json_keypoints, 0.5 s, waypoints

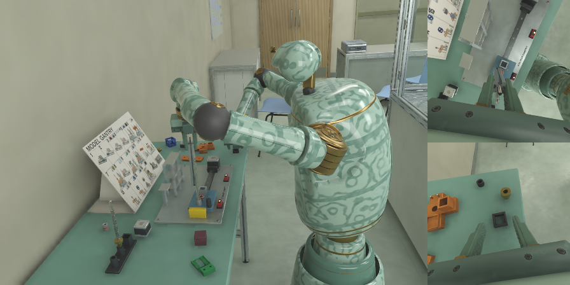R 419 -439 36, 11 -69 -72, -99 -15 0, 52. L 519 31 238, 4 -20 -98, -99 -17 -1, 19. Base. Camera 234 1140 704, 17 -91 -37, -99 -15 -8
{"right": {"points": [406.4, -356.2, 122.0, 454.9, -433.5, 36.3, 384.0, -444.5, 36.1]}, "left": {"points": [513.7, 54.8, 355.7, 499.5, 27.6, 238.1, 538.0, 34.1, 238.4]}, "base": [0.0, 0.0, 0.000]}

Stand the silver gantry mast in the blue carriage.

{"right": {"points": [405.7, -356.2, 121.5, 453.8, -433.5, 35.5, 382.8, -444.2, 35.4]}, "left": {"points": [496.9, 29.5, 341.2, 482.3, 4.4, 223.8, 512.2, 4.8, 223.8]}, "base": [-0.1, 0.0, 0.000]}
